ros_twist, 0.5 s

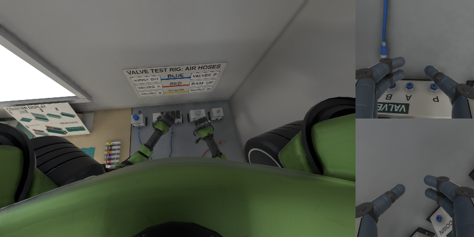R 274 -179 930, 13 14 -98, 69 69 20, 30, tips 0 -24 145, 12 23 147, -12 23 146. L 346 97 926, 0 -6 -100, 9 99 -6, 30, tips 0 24 146, 12 -23 146, -12 -23 147. Base. Head -5 69. Camera 87 -5 1819, 36 -3 -93, -8 -100 0

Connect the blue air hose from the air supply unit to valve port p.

right_twist: {linear: {x: -0.073, y: -0.211, z: -0.016}, angular: {x: -0.14, y: 0.17, z: -0.55}}
right_gripper: {position: 0.030}
right_thumb: {thumb_x: 0.000, thumb_y: 0.000, thumb_z: 0.000}
right_index: {index_x: 0.000, index_y: 0.000, index_z: 0.000}
right_middle: {middle_x: 0.000, middle_y: 0.000, middle_z: 0.000}
left_twist: {linear: {x: -0.015, y: -0.122, z: -0.046}, angular: {x: 0.10, y: 0.00, z: -0.07}}
left_gripper: {position: 0.030}
left_thumb: {thumb_x: 0.000, thumb_y: 0.000, thumb_z: 0.000}
left_index: {index_x: 0.000, index_y: 0.000, index_z: 0.000}
left_middle: {middle_x: 0.000, middle_y: 0.000, middle_z: 0.000}
cmd_vel: {linear: {x: 0.000, y: 0.000}, angular: {z: 0.000}}
head: {pan: 0.00, tilt: 0.00}
